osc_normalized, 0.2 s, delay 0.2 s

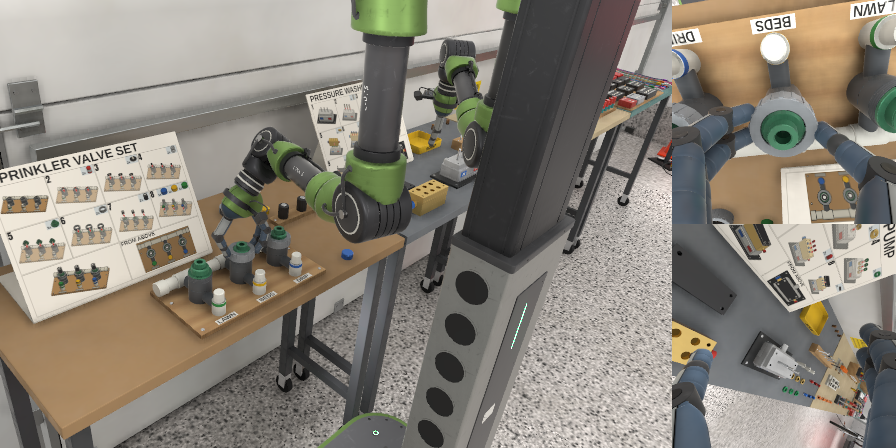R 388 -486 259, 53 -46 -71, 53 -47 71, 126, tips 0 -75 146, 12 74 147, -12 74 147. L 381 212 94, 0 0 -100, 22 98 0, 49, tips 0 34 145, 12 -33 147, -12 -32 146. Camera -433 893 792, 55 -67 -50, -73 -67 11

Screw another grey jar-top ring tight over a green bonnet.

[0.000, 0.000, 0.000, 0.000, 0.000, 0.000, -1.00, 0.000, 0.000, 0.000, 0.000, 0.000, 0.000, 0.000, 0.000, 0.000, 0.000, 0.000, 0.000, -0.004, -0.011, -0.221, 0.45, 0.000, 0.000, 0.000, 0.000, 0.000, 0.000, 0.000, 0.000, 0.000]
